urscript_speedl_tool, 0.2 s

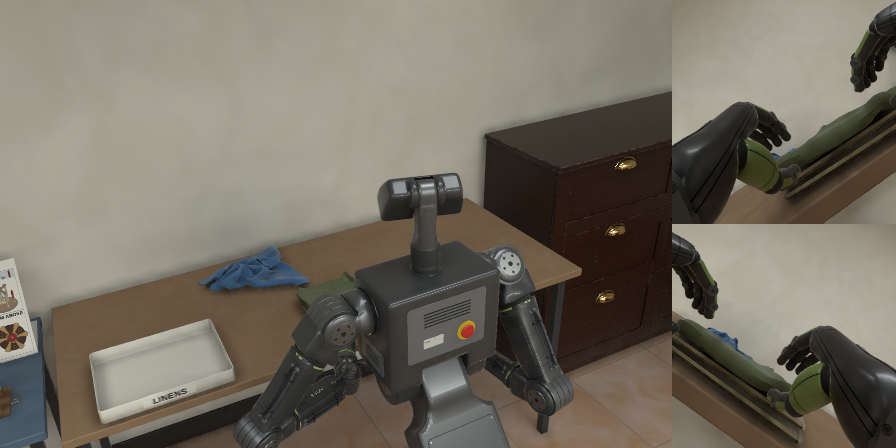R 107 1093 1546, -60 50 62, -35 -87 36, 35, tips 15 22 124, 21 71 125, 4 72 125, -12 72 122, -27 74 109. L -41 1094 1483, -7 50 86, 4 87 -50, 34, tips 15 -22 124, 21 -71 125, 4 -72 125, -13 -72 122, -28 -74 109. Base. Camera 1166, -3 45 89, 100 6 0

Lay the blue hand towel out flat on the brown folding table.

speedl(in_tool([0.004, -0.013, -0.017, 0.00, 0.00, 0.00]), a=5) # right
rq_move(162) # right
set_thumb([0.000, 0.000, 0.000]) # right
set_index([0.000, 0.000, 0.000]) # right
set_middle([0.000, 0.000, 0.000]) # right
set_ring([0.000, 0.000, 0.000]) # right
set_little([0.000, 0.000, 0.000]) # right
speedl(in_tool([0.013, 0.007, -0.017, 0.00, 0.00, 0.00]), a=5) # left
rq_move(164) # left
set_thumb([0.000, 0.000, 0.000]) # left
set_index([0.000, 0.000, 0.000]) # left
set_middle([0.000, 0.000, 0.000]) # left
set_ring([0.000, 0.000, 0.000]) # left
set_little([0.000, 0.000, 0.000]) # left
set_base([0.000, 0.000, 0.00])
